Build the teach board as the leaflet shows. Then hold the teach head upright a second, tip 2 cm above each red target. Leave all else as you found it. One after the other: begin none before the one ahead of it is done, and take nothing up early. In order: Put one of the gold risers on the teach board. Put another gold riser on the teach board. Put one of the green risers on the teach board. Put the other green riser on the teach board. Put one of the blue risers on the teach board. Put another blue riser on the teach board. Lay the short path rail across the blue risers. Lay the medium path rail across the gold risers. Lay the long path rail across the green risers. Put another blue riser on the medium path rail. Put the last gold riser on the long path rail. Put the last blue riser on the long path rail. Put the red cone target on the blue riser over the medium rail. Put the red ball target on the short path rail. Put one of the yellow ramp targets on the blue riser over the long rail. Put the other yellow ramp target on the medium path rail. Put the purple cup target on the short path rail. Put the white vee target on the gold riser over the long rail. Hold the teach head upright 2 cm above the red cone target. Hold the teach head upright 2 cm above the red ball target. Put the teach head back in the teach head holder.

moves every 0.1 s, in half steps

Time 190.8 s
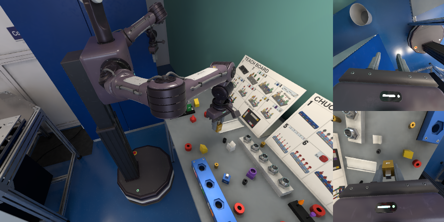C541 R544653379500600499414500450028e492565331 L461650582499600500477500403045e480550517

R466490591500508500500e535474546
R467490592500508500500e535466554
R467490590502508499500
R466492591503508500500
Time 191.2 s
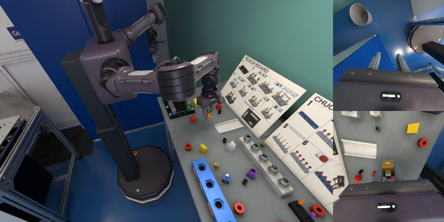C541 R536651402501600499410500456028e499560341 L461650583499600500477500403045e480550517

R467492590501508502500e537488562
R466492591500506500500e533474573
R464492592500506500500e528470577
R463490590500508500500
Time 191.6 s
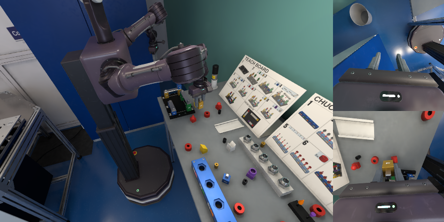C541 R528650422500600499408500461028e506555357 L461650583499600500477500403045e480550517

R463488590502508499500
R463492588503508500500e519496576
R465492586501508502500
R467492585500508500500e508488587
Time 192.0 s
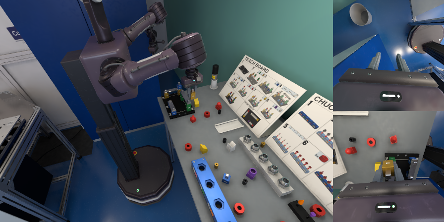C541 R521648443500600499406500467028e510554374 L461650583499600500477500403045e480550518

R466490588500508500500e497480590
R468488587502508499500
R467490585502508499500
R469494578500506500500
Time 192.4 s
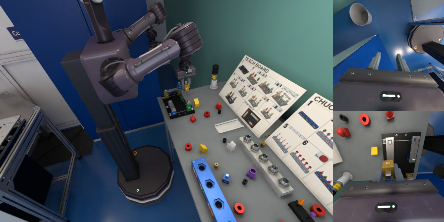C541 R514646463500600499404500473028e509552392 L460650583499600500477499403045e480550517

R472502569501506502500e490506573
R479514548
R486526525502502499500
R492524509
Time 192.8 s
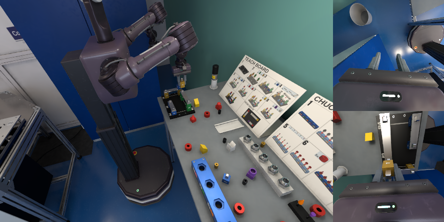C541 R509648474500600499403499476028e508554404 L461650583499600500477500403045e480550517

R497516500
hold
R498500497
hold
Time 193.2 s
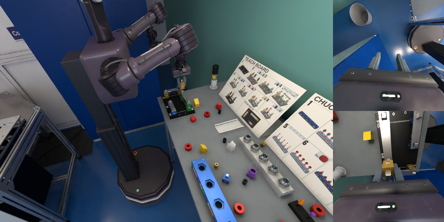C541 R509652475500600500403500476028e508556405 L461650583499600500477500403045e480550517

hold
hold
hold
R499498496
R501500492
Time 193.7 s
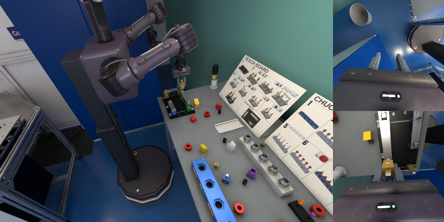C541 R509652475500600500403500476028e508556405 L461650583499600500477499403045e480550517

hold
hold
hold
R498500497
R498506497
